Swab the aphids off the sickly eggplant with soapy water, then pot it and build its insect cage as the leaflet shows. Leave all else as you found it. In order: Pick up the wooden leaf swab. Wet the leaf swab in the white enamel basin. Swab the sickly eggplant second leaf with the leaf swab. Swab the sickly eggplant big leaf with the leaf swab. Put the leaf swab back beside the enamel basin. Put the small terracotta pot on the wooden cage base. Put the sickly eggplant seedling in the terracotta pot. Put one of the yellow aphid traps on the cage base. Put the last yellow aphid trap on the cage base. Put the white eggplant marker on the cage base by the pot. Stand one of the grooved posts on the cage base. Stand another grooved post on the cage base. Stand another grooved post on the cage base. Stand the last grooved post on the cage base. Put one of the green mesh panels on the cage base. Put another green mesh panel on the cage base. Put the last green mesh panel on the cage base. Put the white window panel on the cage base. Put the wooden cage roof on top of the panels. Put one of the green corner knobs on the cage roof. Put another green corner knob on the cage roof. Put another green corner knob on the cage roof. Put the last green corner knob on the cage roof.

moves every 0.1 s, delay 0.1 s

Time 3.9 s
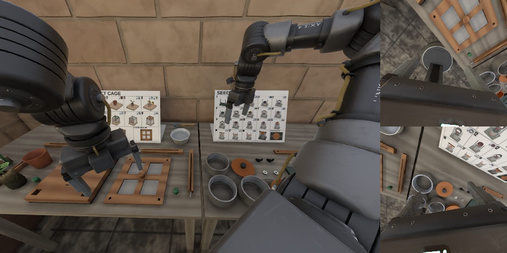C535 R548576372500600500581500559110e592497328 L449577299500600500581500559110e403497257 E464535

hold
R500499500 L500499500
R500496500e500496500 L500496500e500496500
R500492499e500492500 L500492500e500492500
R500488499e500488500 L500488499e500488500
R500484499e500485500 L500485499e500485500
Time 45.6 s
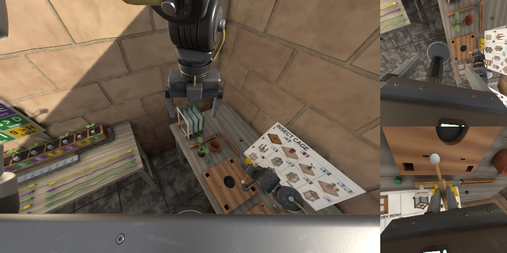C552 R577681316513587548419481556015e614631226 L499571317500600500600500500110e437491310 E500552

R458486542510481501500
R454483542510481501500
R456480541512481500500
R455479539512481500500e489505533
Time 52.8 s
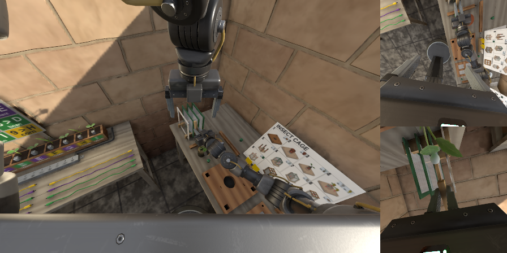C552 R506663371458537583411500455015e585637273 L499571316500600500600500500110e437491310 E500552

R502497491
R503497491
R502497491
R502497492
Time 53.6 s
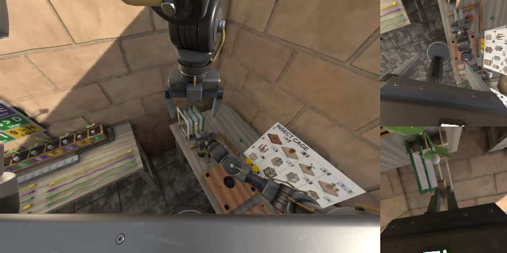C552 R508659365458537583411500455015e589638269 L499571317500600500600500500110e437491310 E500552

R500480500
R500479498
R502478493
R506483481
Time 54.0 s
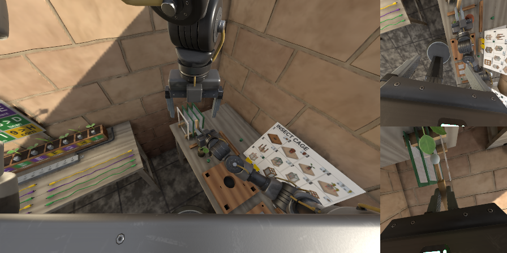C552 R508651364458537583411500455015e591637269 L499571316500600500600500500110e437491310 E500552

R511490466
R512498459
R510503465
R507507477
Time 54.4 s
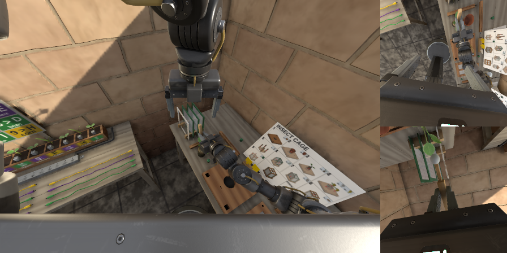C552 R513649349458537583411500455015e597638260 L499571317500600500600500500110e437491310 E500552

R504509489
R502508497
hold
hold
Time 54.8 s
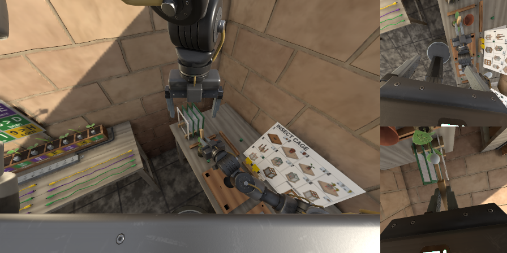C552 R514651347458536583411500455015e598638255 L499571316500600500600500500110e437491310 E500552

hold
R501504502501500499500
R501510505
R501513505
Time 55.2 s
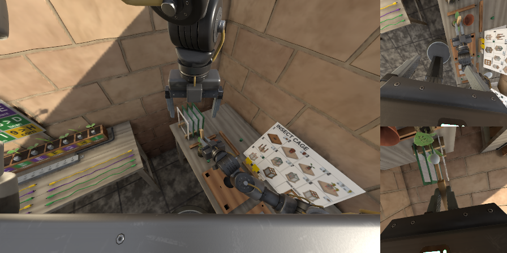C552 R514654348458536583411501455015e598638256 L499571317500600500600500500110e437491310 E500552

R501514503
R501514501
R501514501
R501513501
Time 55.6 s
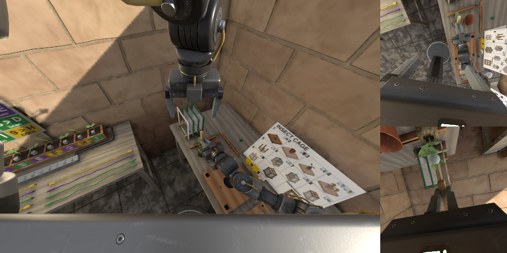C552 R515660349458536583411501455015e598638256 L499571317500600500600500500110e437491310 E500552

R501513500
R502509497
R504505494
R505502492
